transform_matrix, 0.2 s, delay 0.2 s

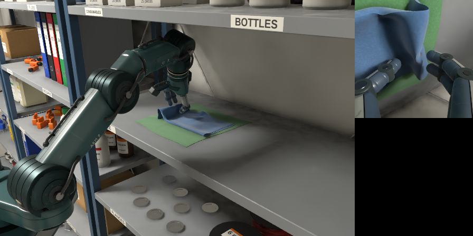R 412 397 1324, -10 47 -88, -63 65 42, 31, tips 0 -23 122, 10 22 123, -10 22 123. Camera 522 -591 1666, -10 93 -36, 99 10 -4
matrix: -0.769 -0.632 -0.095 0.412 -0.594 0.650 0.474 0.397 -0.238 0.421 -0.875 1.324; gripper: 0.031; thumb: 0.000 -0.023 0.122; index: 0.010 0.022 0.123; middle: -0.010 0.022 0.123

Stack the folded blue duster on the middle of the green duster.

matrix: -0.714 -0.650 0.258 0.391 -0.461 0.715 0.525 0.373 -0.526 0.256 -0.811 1.359; gripper: 0.048; thumb: 0.000 -0.031 0.122; index: 0.010 0.030 0.123; middle: -0.010 0.029 0.123
